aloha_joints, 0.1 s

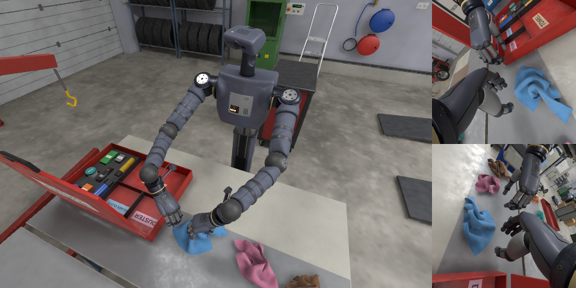R joints 59 17 -41 56 69 -73 -51, 672 -104 168, 5 -2 -100, 34 94 0, 40, tips 15 19 124, 21 74 126, 4 74 126, -12 75 122, -28 77 109. L joints 63 6 -40 43 67 -73 -58, 684 42 168, 5 1 -100, -24 97 0, 41, tips 15 -19 125, 21 -74 126, 4 -75 125, -12 -75 122, -28 -77 109. Torso joints 798. Base. Camera 1011 228 982, -69 -28 -67, -38 92 1
[1.101, 0.104, -0.704, 0.755, 1.171, -1.280, -1.019, 0.43, 0.015, -0.019, 0.125, 0.021, -0.074, 0.126, 0.004, -0.075, 0.125, -0.012, -0.075, 0.122, -0.028, -0.077, 0.109, 1.021, 0.289, -0.722, 0.984, 1.211, -1.280, -0.887, 0.42, 0.015, 0.019, 0.124, 0.021, 0.074, 0.126, 0.004, 0.074, 0.126, -0.012, 0.075, 0.122, -0.028, 0.077, 0.109, 0.798, 0.000, 0.000, 0.000]

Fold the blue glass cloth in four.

[1.108, 0.103, -0.704, 0.752, 1.173, -1.285, -1.018, 0.43, 0.015, -0.019, 0.125, 0.021, -0.075, 0.126, 0.004, -0.075, 0.125, -0.012, -0.075, 0.122, -0.028, -0.078, 0.109, 1.028, 0.289, -0.723, 0.982, 1.213, -1.285, -0.885, 0.42, 0.015, 0.018, 0.124, 0.021, 0.075, 0.126, 0.004, 0.075, 0.126, -0.013, 0.076, 0.122, -0.028, 0.077, 0.109, 0.786, 0.000, 0.000, 0.000]
